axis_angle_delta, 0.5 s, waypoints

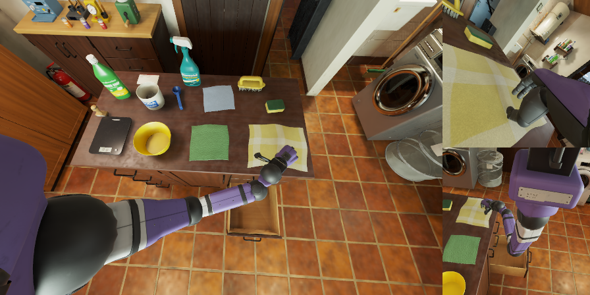R 488 308 611, 24 24 -94, 66 67 34, 28, tips 15 27 121, 21 70 123, 4 70 123, -12 71 120, -28 72 108. Base. Camera 197 56 1309, -2 36 -93, 100 6 0

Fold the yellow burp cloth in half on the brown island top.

position: -0.1 -0.8 0.0; gripper: 3.1; thumb: 0.0 -0.2 0.1; index: 0.0 0.0 0.0; middle: 0.0 0.0 0.0; little: 0.0 0.0 0.0
